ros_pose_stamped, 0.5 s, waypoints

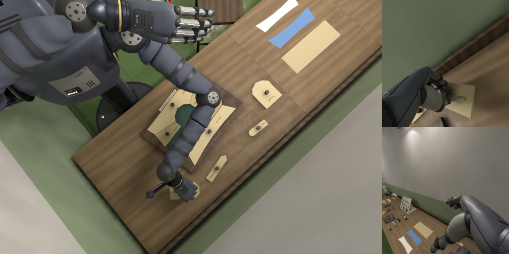R 210 352 699, -25 73 -64, 79 54 30, 96, tips 15 -12 123, 21 106 124, 4 106 125, -13 107 122, -28 104 102. L 601 152 90, 0 0 -100, -95 -32 0, 10, tips 15 -34 124, 21 -60 126, 3 -59 126, -13 -54 121, -28 -56 109. Camera 524 212 1181, -15 8 -99, 43 91 1
right_pose: {position: {x: 0.2103, y: 0.3519, z: 0.6994}, orientation: {x: -0.367, y: -0.828, z: -0.312, w: 0.289}}
right_gripper: {position: 0.0960}
right_thumb: {thumb_x: 0.0150, thumb_y: -0.0120, thumb_z: 0.1231}
right_index: {index_x: 0.0211, index_y: 0.1057, index_z: 0.1242}
right_middle: {middle_x: 0.0040, middle_y: 0.1062, middle_z: 0.1253}
right_ring: {ring_x: -0.0125, ring_y: 0.1067, ring_z: 0.1216}
right_little: {little_x: -0.0281, little_y: 0.1044, little_z: 0.1022}
left_pose: {position: {x: 0.6014, y: 0.1519, z: 0.0899}, orientation: {x: 0.811, y: -0.585, z: 0.001, w: 0.001}}
left_gripper: {position: 0.0103}
left_thumb: {thumb_x: 0.0151, thumb_y: -0.0341, thumb_z: 0.1236}
left_index: {index_x: 0.0208, index_y: -0.0598, index_z: 0.1258}
left_middle: {middle_x: 0.0033, middle_y: -0.0590, middle_z: 0.1256}
left_ring: {ring_x: -0.0125, ring_y: -0.0536, ring_z: 0.1214}
left_little: {little_x: -0.0278, little_y: -0.0559, little_z: 0.1091}

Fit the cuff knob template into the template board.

right_pose: {position: {x: 0.2101, y: 0.3518, z: 0.6994}, orientation: {x: -0.367, y: -0.828, z: -0.312, w: 0.289}}
right_thumb: {thumb_x: 0.0149, thumb_y: -0.0119, thumb_z: 0.1231}
left_pose: {position: {x: 0.5503, y: 0.1688, z: 0.0925}, orientation: {x: 0.617, y: -0.787, z: 0.001, w: 0.001}}
left_gripper: {position: 0.0000}
left_thumb: {thumb_x: 0.0172, thumb_y: -0.0502, thumb_z: 0.1177}
left_index: {index_x: 0.0204, index_y: -0.0488, index_z: 0.1223}
left_middle: {middle_x: 0.0039, middle_y: -0.0533, middle_z: 0.1233}
left_ring: {ring_x: -0.0125, ring_y: -0.0544, ring_z: 0.1214}
left_little: {little_x: -0.0278, little_y: -0.0558, little_z: 0.1091}
